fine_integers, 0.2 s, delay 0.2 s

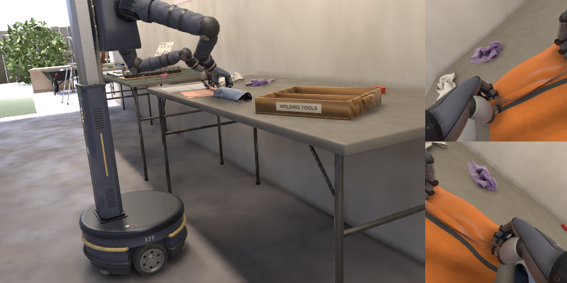R 508 -130 813, 4 6 -100, 99 -10 3, 0, tips 16 44 121, 21 58 124, 5 60 123, -12 59 121, -28 61 109. L 530 70 813, 2 -7 -100, -99 11 -3, 2, tips 17 -43 121, 21 -59 124, 5 -61 123, -12 -60 121, -28 -62 110. Base. Camera -468 -1959 1086, 43 87 -25, 89 -46 -8
50822,-13021,81299,-23169,-20879,-1106,39,1647,4365,12065,2093,5828,12392,451,5981,12301,-1223,5915,12137,-2781,6136,10946,53038,7013,81296,20723,-23157,1038,169,1663,-4296,12060,2084,-5862,12371,460,-6068,12324,-1220,-5969,12135,-2762,-6168,10960,0,0,0

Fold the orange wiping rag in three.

50720,-13073,80862,-23130,-20832,-1007,0,1627,4963,11886,2012,5417,12271,450,5811,12386,-1221,5651,12135,-2787,5798,10946,53049,7011,80783,20722,-23157,1036,42,1664,-4862,11900,2092,-5290,12297,459,-5774,12328,-1220,-5769,12135,-2764,-5840,10960,-4,0,0
